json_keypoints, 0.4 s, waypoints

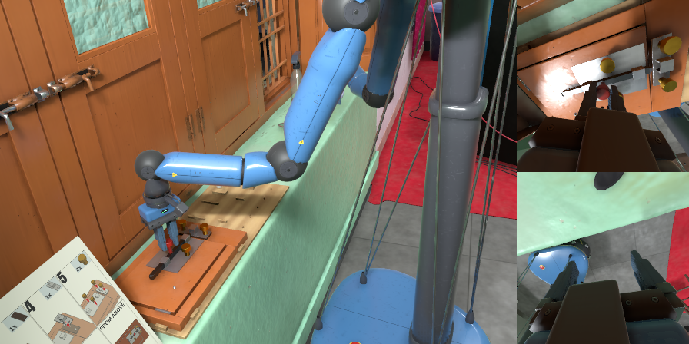R 379 -481 133, 0 0 -100, 0 -100 0, 94. L 488 444 90, 0 0 -100, -40 -91 0, 23. Base. Camera -229 1166 791, 45 -76 -47, -88 -47 -9
{"right": {"points": [378.8, -481.0, 253.3, 379.1, -424.0, 133.3, 378.8, -538.0, 133.3]}, "left": {"points": [488.2, 444.7, 209.9, 479.2, 424.5, 90.0, 496.7, 464.1, 89.9]}, "base": [0.0, 0.0, 0.000]}

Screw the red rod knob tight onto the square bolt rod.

{"right": {"points": [379.0, -481.2, 253.2, 379.3, -424.1, 133.2, 379.0, -538.1, 133.2]}, "left": {"points": [489.5, 444.5, 209.5, 479.4, 442.5, 89.6, 499.4, 446.4, 89.5]}, "base": [-0.1, -0.1, 0.000]}
